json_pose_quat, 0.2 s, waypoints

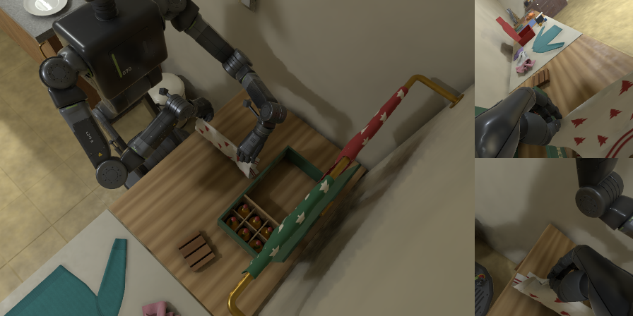R 263 101 946, 0 1 -100, 0 100 1, 0, tips 13 49 121, 19 56 126, 3 56 125, -13 51 122, -28 53 110. L 507 100 944, 0 0 -100, -1 100 0, 0, tips 16 -47 121, 24 -58 126, 4 -55 124, -12 -51 122, -28 -54 109. Base. Camera 778 -359 2052, -23 35 -91, 74 67 7
{"right": {"position": [0.263, 0.101, 0.946], "rotation": [0.002, -0.002, 1.000, 0.003], "gripper": 0.000, "thumb": [0.013, 0.049, 0.121], "index": [0.019, 0.056, 0.126], "middle": [0.003, 0.056, 0.125], "ring": [-0.013, 0.051, 0.122], "little": [-0.028, 0.053, 0.110]}, "left": {"position": [0.507, 0.100, 0.944], "rotation": [0.002, 0.005, -1.000, -0.002], "gripper": 0.000, "thumb": [0.016, -0.047, 0.121], "index": [0.024, -0.058, 0.126], "middle": [0.004, -0.055, 0.124], "ring": [-0.012, -0.051, 0.122], "little": [-0.028, -0.054, 0.109]}, "base": [0.000, 0.000, 0.000]}

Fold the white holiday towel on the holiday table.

{"right": {"position": [0.262, 0.078, 0.926], "rotation": [0.001, -0.002, 1.000, 0.002], "thumb": [0.019, 0.073, 0.108], "index": [0.020, 0.037, 0.117], "middle": [0.004, 0.048, 0.121]}, "left": {"position": [0.509, 0.078, 0.925], "rotation": [0.000, 0.005, -1.000, -0.001], "thumb": [0.020, -0.070, 0.107], "index": [0.020, -0.038, 0.117], "middle": [0.004, -0.048, 0.121]}}
